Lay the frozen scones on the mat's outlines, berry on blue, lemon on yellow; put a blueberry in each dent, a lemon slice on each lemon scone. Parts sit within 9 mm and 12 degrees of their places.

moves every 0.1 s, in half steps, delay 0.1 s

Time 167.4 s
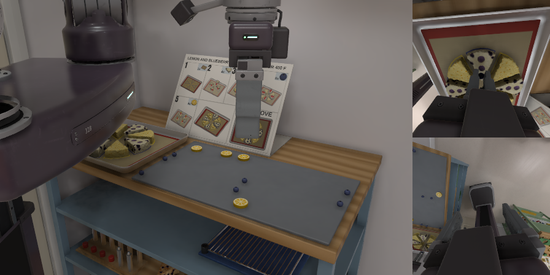C522 R512543366499600500489499401094e467435349 L404604547501600500574500567014e420495503

hold
hold
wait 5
L501514498
L500530500
L500532500
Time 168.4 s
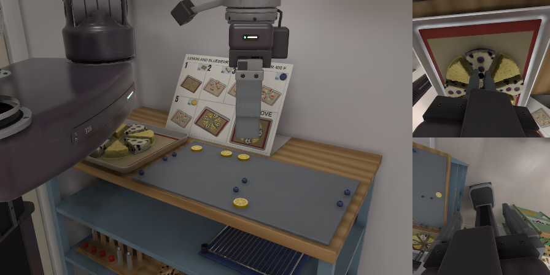C522 R512543366499600500489500401094e467435349 L405608547501600500574500567014e420499504

L501522498
L501512498502500501500
L501506498502500501506
hold
hold
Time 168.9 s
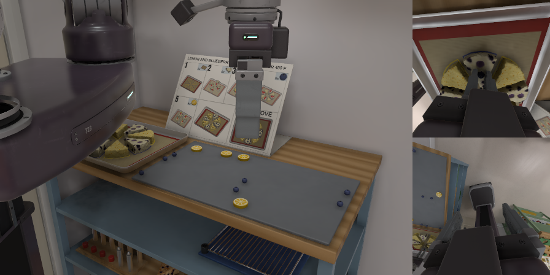C522 R512543366499600500489500401094e467435349 L405612547500600500574500567020e420503504

hold
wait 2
L503478493
L510460485
L532462456
L556474425499498502500
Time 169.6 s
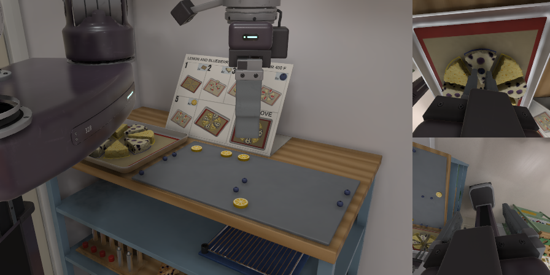C522 R512543366499600500489499401094e467435349 L406607545500600501574499567020e421493503

L568482404
L575488394498498499508
L577492390498498499500
L575496390498498499500
L576500388
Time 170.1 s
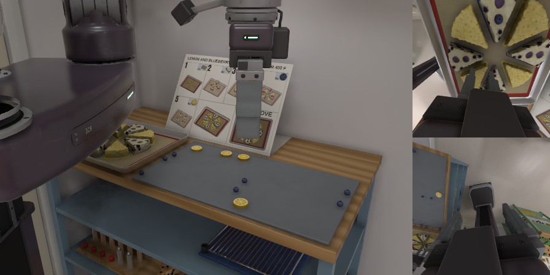C522 R512543366499600500489499401094e467435349 L426604518499600501573500568028e431479498

L573504389498498499500
L571506388
L569506389
L562506399498498499500
L550508413
